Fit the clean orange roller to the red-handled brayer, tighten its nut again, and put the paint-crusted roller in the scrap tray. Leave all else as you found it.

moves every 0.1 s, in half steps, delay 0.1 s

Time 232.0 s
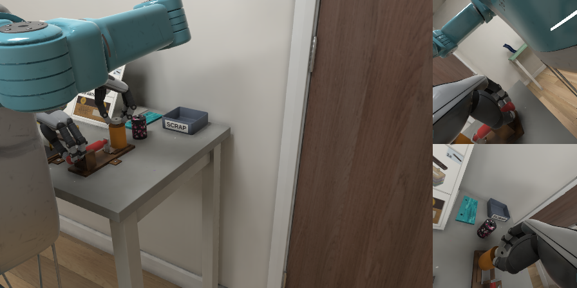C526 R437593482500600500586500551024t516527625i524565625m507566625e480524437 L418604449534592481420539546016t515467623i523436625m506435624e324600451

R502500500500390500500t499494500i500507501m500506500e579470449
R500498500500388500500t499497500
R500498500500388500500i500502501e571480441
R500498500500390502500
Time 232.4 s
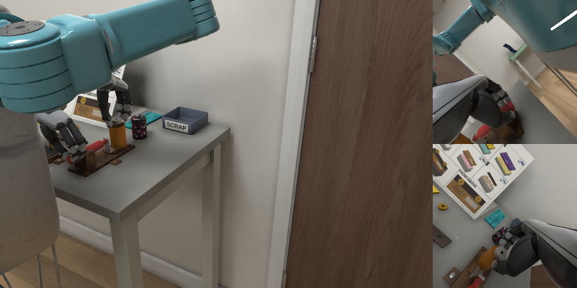C526 R437593482500600500527500596035t515521625i524571625m507572625e495519426 L418604449534592481420539546016t515467623i523436625m506435624e324600451

R500498500500394502500e544472451
R500500500500398502500i500500499
R500498500500412502500i500501500e493442489
R500496502502434502500i500501500
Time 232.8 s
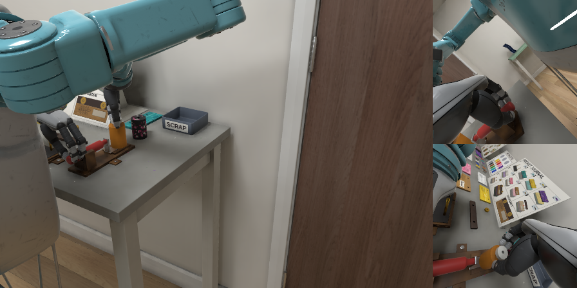C526 R437594481501600499454501589035t515521625i524571625m507572625e499512420 L418604449534592481420539546016t515467623i523436625m506435624e324600451

R501496506502448502500e498494500
R501500504500452502500e520548496
R501500504500450502500e532584489
R500500502500438500500e525608492
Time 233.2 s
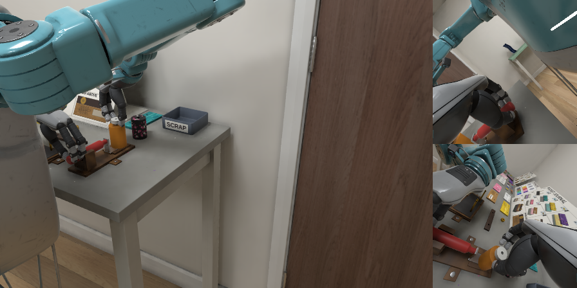C526 R437593482500600500424500565035t515521625i524572626m507572625e501518419 L418604449534592481420539546016t515467623i523436625m506435624e324600451

R502500500500422500500e503614505
R502500500500410500500
R502500500502400500500
R498500500502392500500
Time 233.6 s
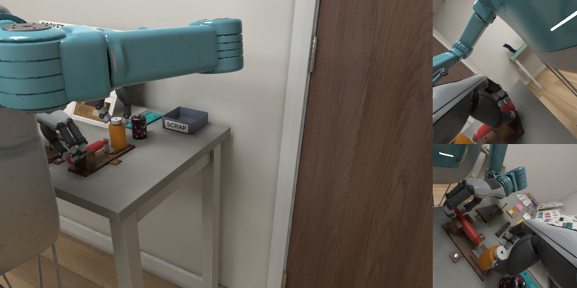C526 R437593482500600500401500514035t515522625i524572626m507572625e498536424 L418604449534592481420539546016t515467623i523436625m506435624e324600451

R498502500500388500500
R498502500500388498500e402498567
R500500500502388498500e395482563
R500498502503388495500t500506500i500494500m500495500
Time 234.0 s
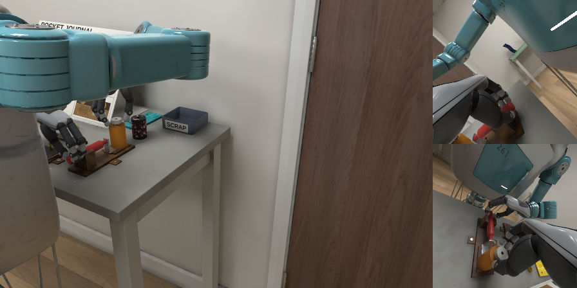C526 R437593482498600500420498440035t515522625i524572626m507572625e479537437 L418604449534592481420539546016t515467623i523436625m506435624e324600451

R500500502503390495500
R500500502501398496500t500506500i500494500m500494500e414484530
R501498504501418496500t500501500i500499500m500499500
R500500502501444496500t500508498i499497499m499497499
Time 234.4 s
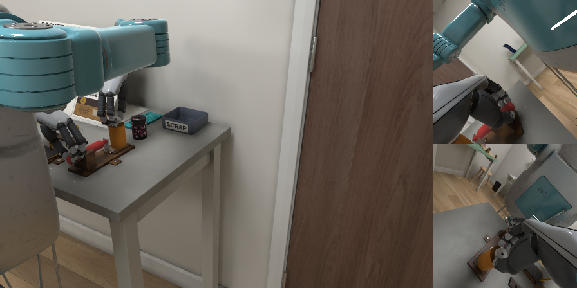C526 R437593482498600500482499402025t516526625i524566626m507566626e463535444 L418604449534592481420539546016t515467623i523436625m506435624e324600451

R500500502503472495500t500518495i499493498m499494497
Rt501527490i498488496m499489495
Rt501526490
R500500500502500498500t501526491i498487496m500490496
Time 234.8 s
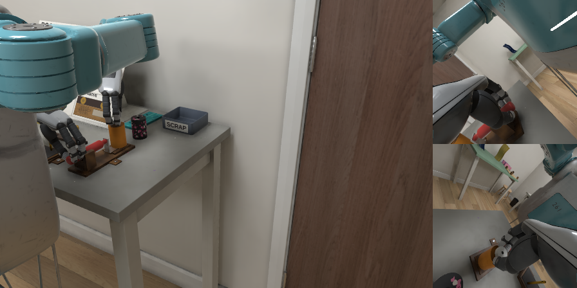C526 R437593482499600500500500400019t517530624i524564625m506564624e461534444 L418604449534592481420539546016t515467623i523436625m506435624e324600451

R500500500502502498500t501525491
R500500500502520498500t501524492m500491497
R500500502502546498500t501522493i499489497m500492498
R502500502502574498500t501520493i499491497m500493498e548504487
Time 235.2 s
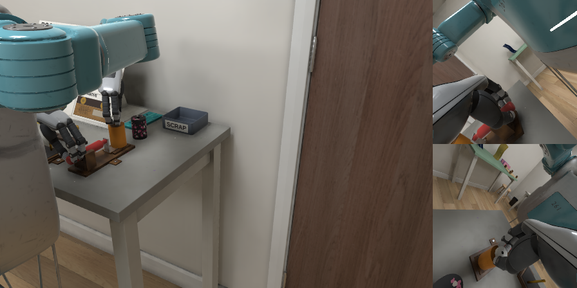C526 R437593482499600500486500401019t516529624i524563625m506563624e463535444 L418604449534592481420539546016t515467623i523436625m506435624e324600451

R502500502502598498500t501518495i499492498m500494498
R502500502500610500500t501515496i498494498m500495498e594506464
R502500502500612500500t502513496m500496498
R502500500500612500500t502512496i499495498e604500444 Lt501482494m500509496
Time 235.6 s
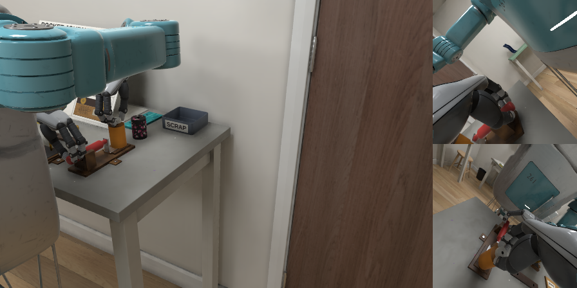C526 R437593482500600500430500429020t515529624i524564625m506564625e480537437 L418604449534592481420539546016t515467623i523436625m506436624e324600451

R502500500500612500500t502511497
R502500502500612500500t502514496i499493498
R500500502500612500500t503519494i498490497m499492497e578474435
R500498502500602502500t503520494m499491497
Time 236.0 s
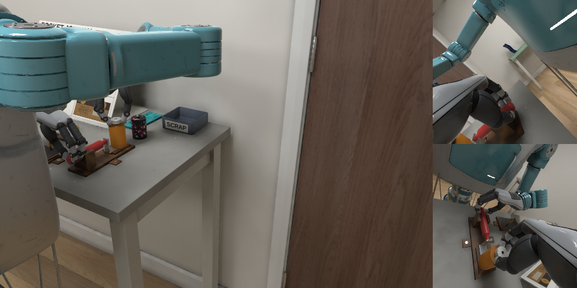C526 R437593482500600500400500500020t515529624i524564625m506564624e498535424 L418604449534592481420539546016t515467623i523436625m506436624e324600451

R500498502502588502500t503520494i498489497e537438463
R500498502502580500500
R500500500502570500500
R500500500500560502500t501518494m500493497e489426498
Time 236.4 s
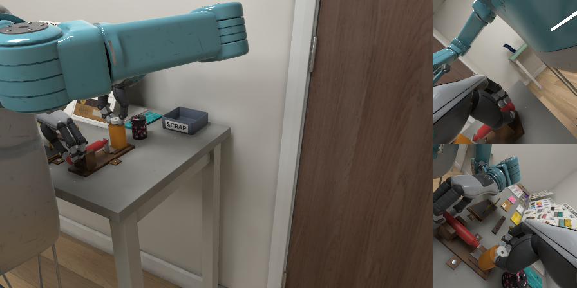C526 R437593482501600500419501559019t517530624i524564625m506563624e503521418 L418604449534592481420539546016t515467623i523436625m506436624e324600451

R502500500500556502500t501517495i499490497m500494498
R500500500498560500500t501515495
R500500500498570500500t501514496i499491497m500495498
R500500502500578500500
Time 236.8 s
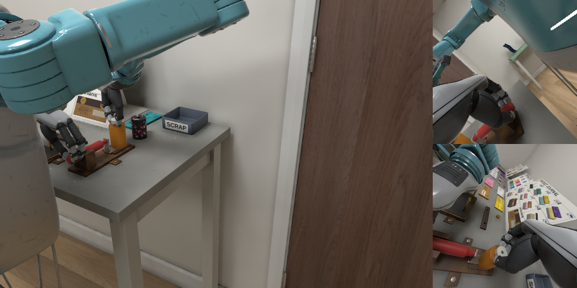C526 R437593482500600500451501587019t517530624i524564625m506564625e501516419 L418604449534592481420539546016t515467623i523436625m506436624e324600451

R500500502502588502500t501513496e483530524
R500500502500600500500i498492498
R500500502500610500500t501514496e443520556
R500500502500612500500t501515496i498491498
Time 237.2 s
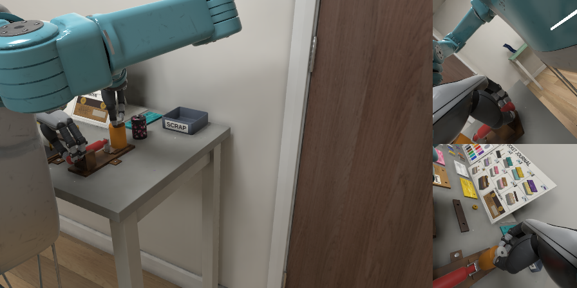C526 R437593482499600500524500597020t517529624i524564625m506563624e494521427 L418604449534592481420539546016t515467623i523436625m506436624e324600451

R500500502500612500500e423520558
R500500500500612500500
R500500500500600498500t501508498i499496499m500498499
R500500500498580498500t501500500i500501500m500501500e443520529
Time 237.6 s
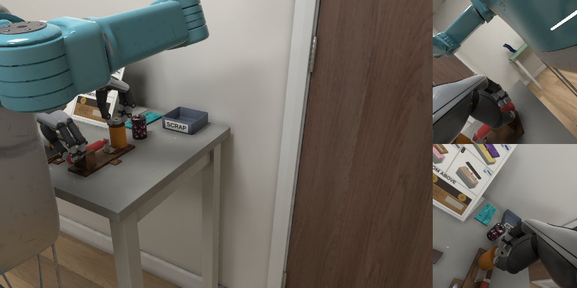C526 R437593482499600501581500559020t516529624i523563625m506563624e479527438 L418604449534592481420539546016t515467623i523436625m506436624e324600451

Rt501499500i500501500
R500500498500488500500t501499500i500502500m500502500
R500500500500442500500t501499500i500502500m500502500
R500500500500412500500t500498500i500503500m500503500
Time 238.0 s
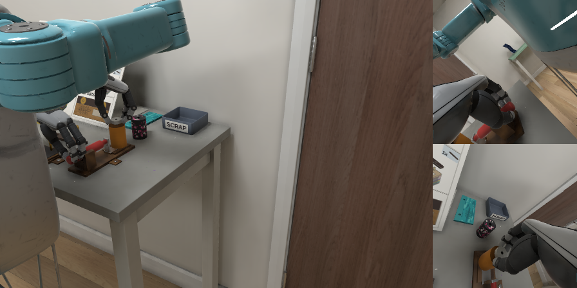C526 R437593482500600501588500547024t517527625i524566626m506565624e479526438 L418604449534592481420539546016t515467623i523436625m506436624e324600451

R500500500500396500500t499495500i500506500m500505501e574470455
R500500500500390500500i500505500
R500500500500388500500t499497500m501503501e575478440
R502502498500388500500m501502500
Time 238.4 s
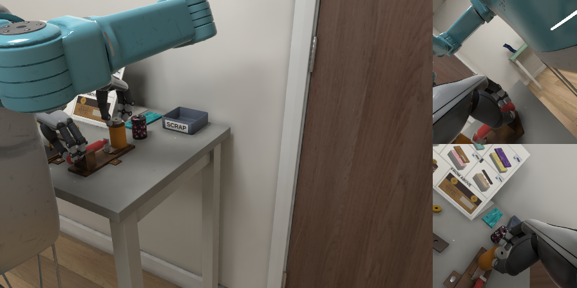C526 R437593482500600500534500594033t516522625i524571626m506570625e494522427 L418604449534592481420539546016t515467623i523436625m506436624e324600451

R502500498500394502500e555478444
R500500500500404502500
R500500500498412502500e504450483
R500498502500428502500
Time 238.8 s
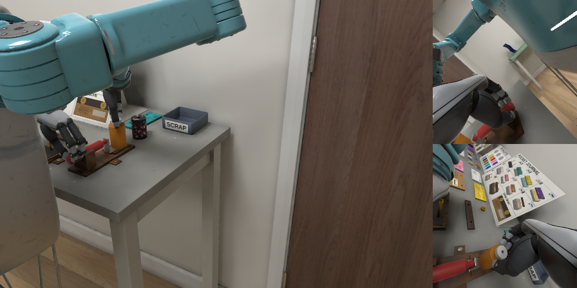C526 R437594482500600500462500593035t516522625i524572626m507572625e500515419 L418604449534592481420539546016t515467623i523436625m506436624e324600451

R501496506502442502500
R501498504500450500500e506516499
R501498504500450500500e523564493
R500502500500442500500e523598495
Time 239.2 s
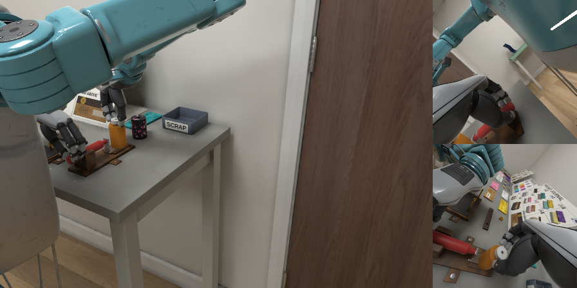C526 R437593482500600500425500566035t516522625i524572626m507572625e501517419 L418604449534592481420539546016t515467623i523436625m506436624e324600451

R500502500500428500500e509610502
R500500500500418500500e486600518
R502500500500406500500
R500502500500394500500
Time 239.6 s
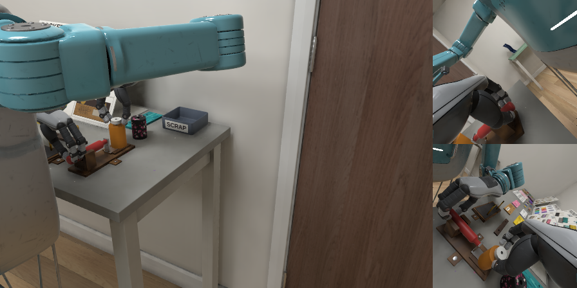C526 R437593482500600500403500524035t516522625i524572626m507572625e499536422 L418604449534592481420539546016t515467624i523436625m506436624e324600451

R498502500500388500500
R498500500502388500500e409500568
R500500500502390498500
R500500502501390496500t499503500i500497500m500498500e394478559
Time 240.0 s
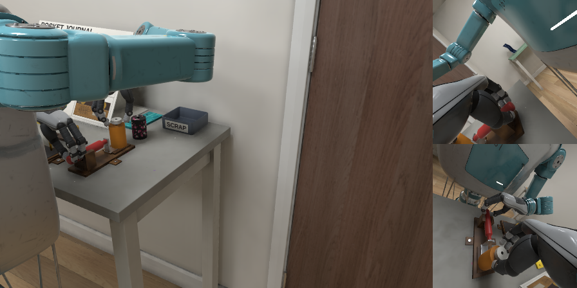C526 R437593482498600500420499440035t516522625i524572626m507572625e482538436 L418604449534592481420539546016t515467624i523436625m506436624e324600451

R500500502501388496500t499506500i500494500m500495500
R501500504503390495500t500506500
R500500502503408495500t500505500i500494500m500495500
R502498502501430496500t500502500i500498500m500499500e454484513
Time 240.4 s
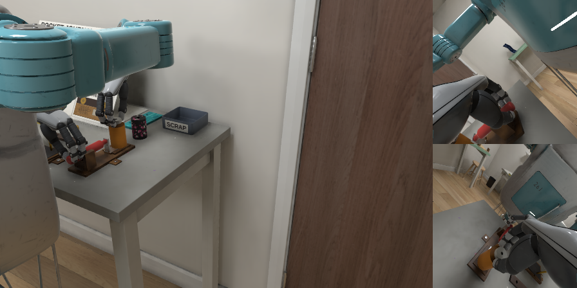C526 R437593482498600500482500402025t516526625i524566626m507567625e464536443 L418604449534592481420539546016t515467624i523436625m506436624e324600451

R502498502501458496500t500511497i500495498m500496498
Rt501521493i499492497m499493497
Rt501524491i499491496m499491496
Rt501522492i499492497
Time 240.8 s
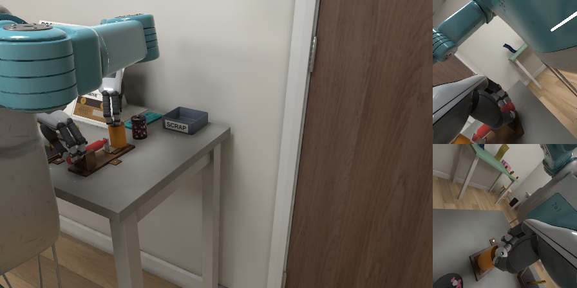C526 R437593482498600499500499400019t517529624i524562624m506564624e461535444 L418604449534592481420539546016t515467624i523436625m506436624e324600451

Rt501523492i498490497m500490497
R500502500502510498500t501525491i498489497m500489496
R500502500502532498500
R500502502502560498500t501522492i499491497m500491496
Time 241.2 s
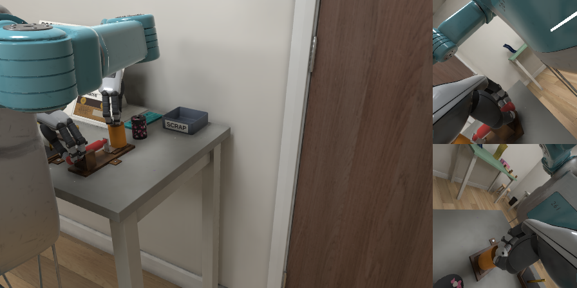C526 R437593482499600500485500401018t517529624i523561624m506563624e462535444 L418604449534592481420539546016t515467624i523436625m506436624e324600451

R500500502502586498500t500520494i499493498m500493498e562506482
R502500502502604498500t500517495i499494499m500494498
R502500502500610498500t500516496i499495499e599506457
R502500500500612500500t501513496i499495498m499495498
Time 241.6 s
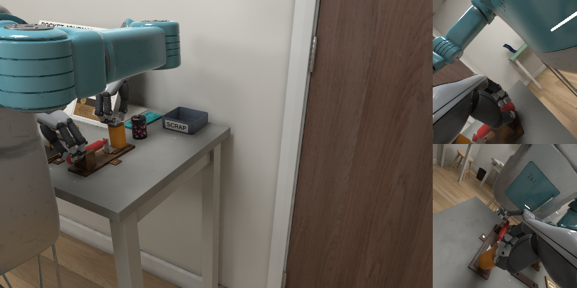C526 R437593482500600500423500436018t515530624i524562625m507565625e478537438 L418604449534592481420539546016t515467624i523436625m506436624e324600451

R500500502500612500500t501510497i499497498m499496498e603498438
R502500502500612500500t501508498i499498499m499496499
R502500502500612500500i499496499m500495498
R502500502502606502500t501513496i499493498m500492497e570470437
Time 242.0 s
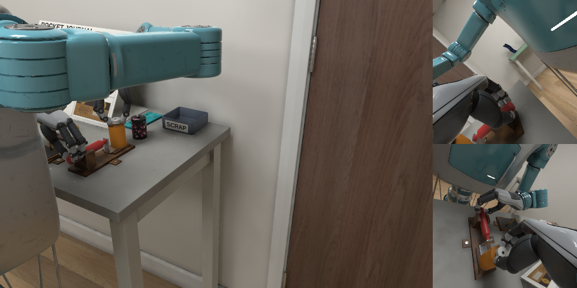C526 R437593482500600499401501510019t516530624i524563625m506566625e497536425 L418604449534592481420539546016t515467624i523436625m506436624e324600451

R500500502502596502500t501515496i499492498m500491497
R501500504502586500500t501516495i499492498e526432471
R503500503502576500500
R503500503502568500500t501515496e497424495
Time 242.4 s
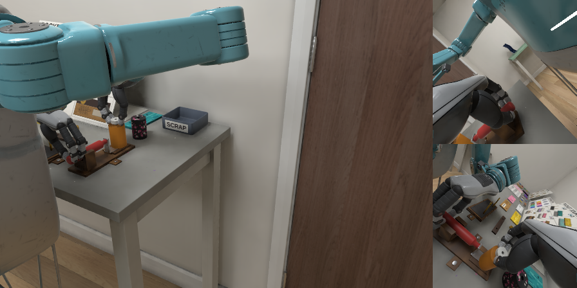C526 R437594482500600500423500564018t516530624i524562625m507565624e503524418 L418604449534592481420539546016t515467623i523436625m506436624e324600451

R502500502500562502500t500514496i499493498
R502500502500560500500t500513496i499494498m500493498
R502500500500568500500t500513496m500494498
R500500502500580500500t500512497i499495499e491522514
